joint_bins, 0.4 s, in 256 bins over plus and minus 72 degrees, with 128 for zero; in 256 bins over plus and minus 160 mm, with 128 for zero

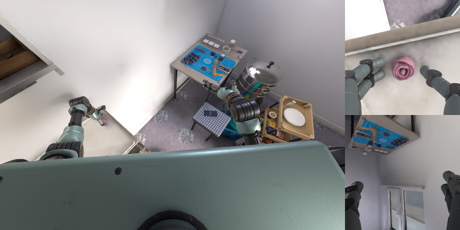R joints -18 19 140 3 -56 -73, 500 -269 1199, 91 0 -42, 0 100 0, 126, tips 0 -75 146, 12 74 147, -12 74 147. L joints 19 27 55 27 -78 15, 481 479 880, 0 0 -100, -86 -52 1, 57, tips 0 38 145, 12 -37 146, -12 -36 147. Torso joints 918. Base. Camera 115 -4 1658, 43 -3 -90, -7 -100 0

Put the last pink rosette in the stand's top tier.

128 128 128 128 128 128 255 128 128 128 128 128 128 128 128 128 129 128 125 128 130 127 117 128 128 128 128 128 128 128 128 128 128 128 128 128
